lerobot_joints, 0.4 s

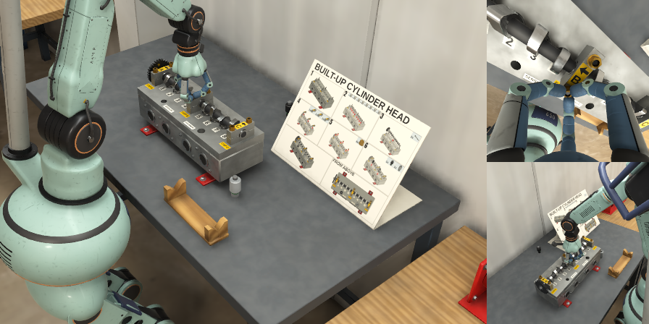R joints -13 6 121 -3 45 100, 365 85 993, 1 -1 -100, 10 -99 1, 8, tips 0 -12 132, 11 6 132, -9 7 132. Torso joints 265. Base. Camera -476 -1208 1988, 49 61 -62, 79 -62 1
{"j1.pos": -13.3, "j2.pos": 6.2, "j3.pos": 120.5, "j4.pos": -3.4, "j5.pos": 44.8, "j6.pos": 99.7, "grip.pos": 6, "thumb_x.pos": 0.0, "thumb_y.pos": -12.2, "thumb_z.pos": 131.9, "index_x.pos": 10.9, "index_y.pos": 5.9, "index_z.pos": 131.7, "middle_x.pos": -9.4, "middle_y.pos": 7.3, "middle_z.pos": 132.0, "t1.pos": 264.7, "forward.pos": 0.0, "left.pos": 0.0, "turn_left.pos": 0.0}

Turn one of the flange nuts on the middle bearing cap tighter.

{"j1.pos": -13.3, "j2.pos": 6.4, "j3.pos": 120.2, "j4.pos": -3.4, "j5.pos": 44.9, "j6.pos": 104.7, "grip.pos": 0, "thumb_x.pos": 0.0, "thumb_y.pos": -2.7, "thumb_z.pos": 124.7, "index_x.pos": -2.7, "index_y.pos": -0.4, "index_z.pos": 121.5, "middle_x.pos": 2.8, "middle_y.pos": -1.1, "middle_z.pos": 121.7, "t1.pos": 264.7, "forward.pos": 0.0, "left.pos": 0.0, "turn_left.pos": 0.0}
